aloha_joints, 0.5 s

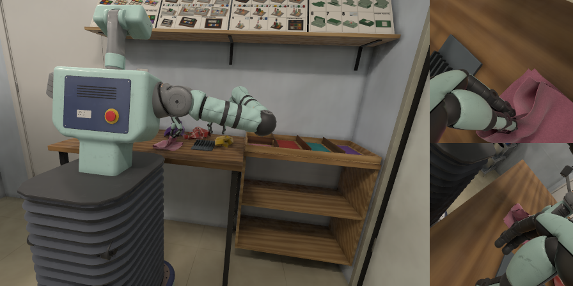R joints 10 78 13 117 149 -106 -25, 363 -338 933, 0 -1 -100, 0 100 -1, 44, tips 13 11 105, 18 67 105, 3 68 105. L joints 98 20 -79 82 116 -90 15, 452 -73 862, 3 47 -88, 4 88 47, 0, tips 12 -34 106, 19 -42 106, 4 -40 106. Torso joints 188. Base. Camera -650 -471 1158, 95 13 -27, 15 -99 6
[1.706, 0.355, -1.370, 1.439, 2.017, -1.563, 0.266, 0.00, 0.012, -0.034, 0.106, 0.019, -0.042, 0.106, 0.004, -0.040, 0.106, 0.183, 1.353, 0.231, 2.040, 2.603, -1.854, -0.434, 0.55, 0.013, 0.011, 0.105, 0.018, 0.067, 0.105, 0.003, 0.068, 0.105, 0.188, 0.000, 0.000, 0.000]

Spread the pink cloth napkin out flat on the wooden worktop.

[1.701, 0.396, -1.349, 1.481, 2.030, -1.555, 0.260, 0.00, 0.015, -0.057, 0.097, 0.016, -0.027, 0.098, 0.004, -0.034, 0.102, 0.184, 1.353, 0.230, 2.042, 2.602, -1.853, -0.433, 0.54, 0.013, 0.011, 0.104, 0.018, 0.067, 0.105, 0.003, 0.068, 0.105, 0.188, 0.000, 0.000, 0.000]
